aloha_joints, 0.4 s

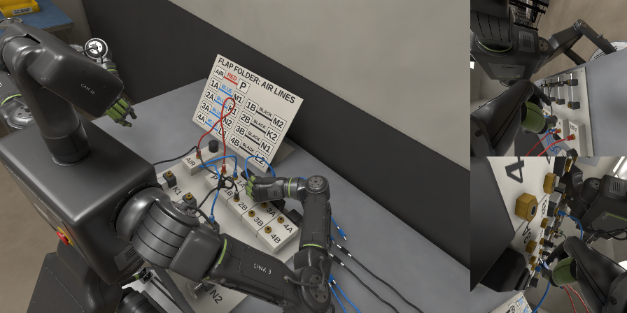R joints 37 52 -42 89 130 -84 -163, 420 -158 83, 34 84 -41, -93 37 -3, 0, tips 17 36 124, 16 56 124, 7 45 63, -10 43 56, -22 42 51. L joints 89 87 -82 122 -38 82 52, 292 236 211, 31 -53 -79, 86 50 0, 13, tips 15 -27 124, 15 -67 125, 6 -44 74, -10 -41 66, -21 -39 60. Torso joints 416. Base. Camera -120 -462 826, 58 40 -71, 61 -79 6
[1.546, 1.511, -1.430, 2.131, -0.656, 1.434, 0.903, 0.13, 0.015, -0.027, 0.124, 0.015, -0.067, 0.125, 0.006, -0.044, 0.074, -0.010, -0.041, 0.066, -0.021, -0.039, 0.060, 0.644, 0.900, -0.740, 1.559, 2.263, -1.468, -2.846, 0.00, 0.017, 0.036, 0.124, 0.016, 0.056, 0.124, 0.007, 0.045, 0.063, -0.010, 0.043, 0.056, -0.022, 0.042, 0.051, 0.416, 0.000, 0.000, 0.000]

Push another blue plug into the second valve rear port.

[1.545, 1.511, -1.430, 2.131, -0.656, 1.434, 0.903, 0.13, 0.014, -0.027, 0.124, 0.015, -0.066, 0.125, 0.006, -0.044, 0.074, -0.010, -0.041, 0.066, -0.021, -0.039, 0.060, 0.644, 0.899, -0.740, 1.559, 2.263, -1.468, -2.846, 0.00, 0.017, 0.048, 0.120, 0.018, 0.044, 0.121, 0.007, 0.045, 0.063, -0.011, 0.043, 0.056, -0.022, 0.042, 0.051, 0.416, 0.000, 0.000, 0.000]
